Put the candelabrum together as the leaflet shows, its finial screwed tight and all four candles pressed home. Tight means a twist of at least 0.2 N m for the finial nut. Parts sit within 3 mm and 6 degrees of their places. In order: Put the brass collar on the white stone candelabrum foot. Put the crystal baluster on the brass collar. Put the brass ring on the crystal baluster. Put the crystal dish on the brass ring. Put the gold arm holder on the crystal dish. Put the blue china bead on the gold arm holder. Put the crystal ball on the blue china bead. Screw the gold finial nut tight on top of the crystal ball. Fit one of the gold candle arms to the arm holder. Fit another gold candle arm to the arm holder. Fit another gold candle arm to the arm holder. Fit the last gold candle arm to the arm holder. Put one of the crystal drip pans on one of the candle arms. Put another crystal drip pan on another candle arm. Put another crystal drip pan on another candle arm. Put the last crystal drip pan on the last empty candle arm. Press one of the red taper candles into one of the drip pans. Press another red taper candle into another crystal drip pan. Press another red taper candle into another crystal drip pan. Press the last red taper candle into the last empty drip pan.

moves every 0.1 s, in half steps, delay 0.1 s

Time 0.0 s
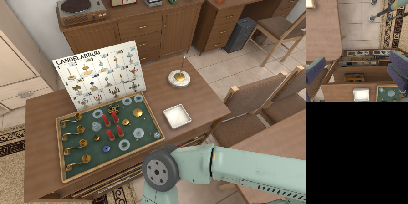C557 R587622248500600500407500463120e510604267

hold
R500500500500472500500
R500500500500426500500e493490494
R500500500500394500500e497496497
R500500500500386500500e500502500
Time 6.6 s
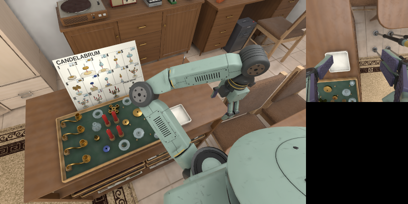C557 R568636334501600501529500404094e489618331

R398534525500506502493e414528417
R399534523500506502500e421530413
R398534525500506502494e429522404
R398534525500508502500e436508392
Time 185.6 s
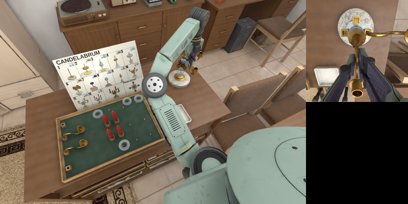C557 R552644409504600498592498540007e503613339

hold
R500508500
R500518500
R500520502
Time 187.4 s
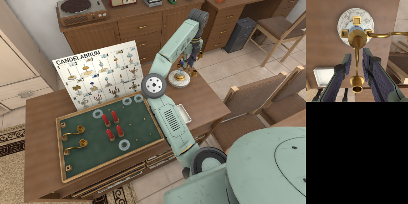C557 R552642409504600498592497540024e505610339

R476438487500494500500
R451462473500490500500
R424486456500486500500
R411498450500482500500
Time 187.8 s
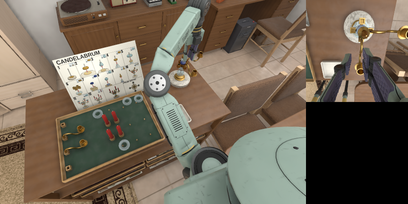C557 R546630405504600498590497544024e500606333

R403508446500480500500
R402514443500478500500
R404520444498476502500
R404522444498474502500e436516430
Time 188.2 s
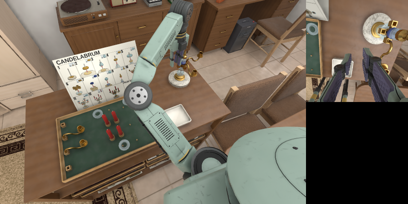C557 R526632393504600500582497557024e484607318

R404522444498472502500e440518427
R403520446500470500500e445516422
R403520446500468500500e452514420
R403520446500468502503e460514423
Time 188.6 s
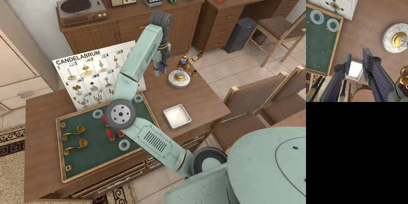C557 R506637382504600500568497573024e472610302

R404520444498468502503
R404520444498468502503
R402520443498466502496
R406520444500468502500
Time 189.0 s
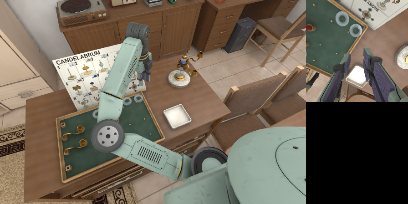C557 R486641370503600501550498587027e466613286

R402522443500466502500
R403520446500466502500e496492427
R405520446498466500500e501486433
R404520444498466502500
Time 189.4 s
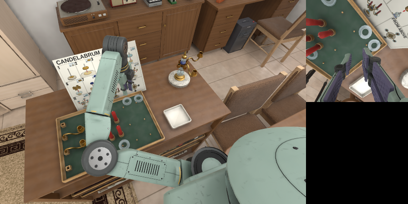C557 R466645358502600501527498596023e464613271

R402520443500466502500
R404520444500468502503
R406520444500468502500
R402522443500468502500
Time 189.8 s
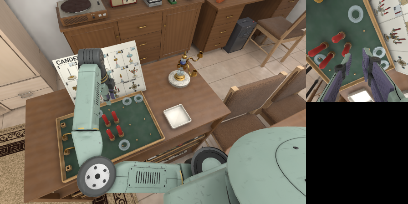C557 R446649346502600501504499600024e464615260

R401522445500470502495
R405520446500472502500
R404520444498474502500
R404522444500474502500
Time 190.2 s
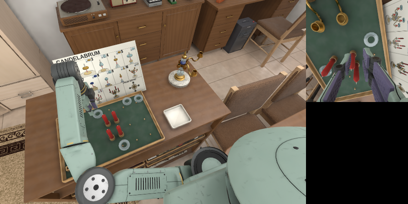C557 R426654335501600501482499598021e463618256

R405524446500478502500
R405528446500478502500
R409534447498480502500
R420540454500484502500
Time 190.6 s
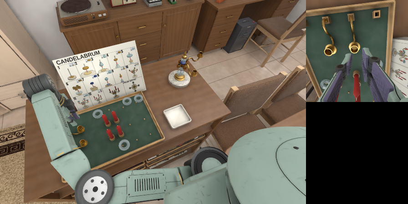C557 R407659323501600501466500594021e462621256

R447542472500490502500
R472538486500494502500
R490524498
hold
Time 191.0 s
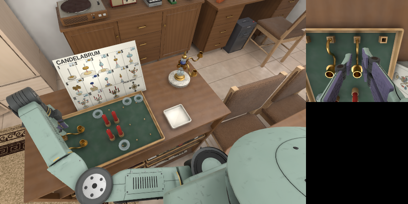C557 R397667317501600500459500591021e461625257

hold
hold
hold
R500524500
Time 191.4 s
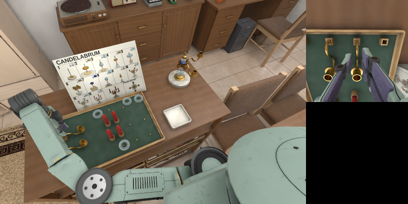C557 R397667317500600500460500591021e461625257

R500548500
R500556500
R500546500
R500528500
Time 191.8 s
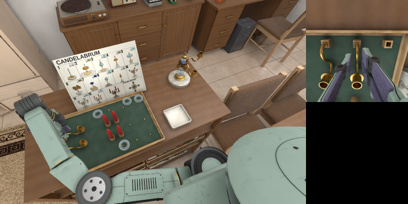C557 R397676317500600500460500591021e460629254

R500512500
hold
hold
R500500500500500500486
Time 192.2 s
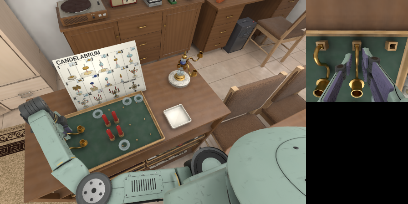C557 R397679317500600500460500591021e460630254

hold
hold
hold
hold
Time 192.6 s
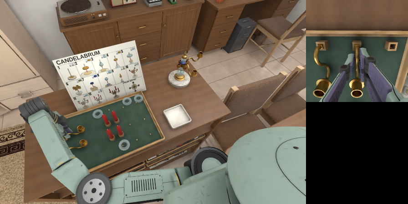C557 R397679318500600500460500591007e460630254

R500500500500500500497
hold
hold
R500496500
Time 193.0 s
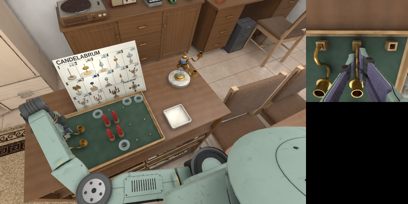C557 R397679318500600500460500591007e460630254

R500480500
R500460500
R500446500
R500444500
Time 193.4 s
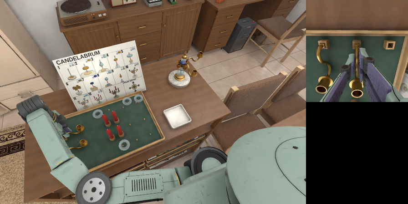C557 R397674317500600500460500591007e461627255

R502462500
hold
R500498500
hold
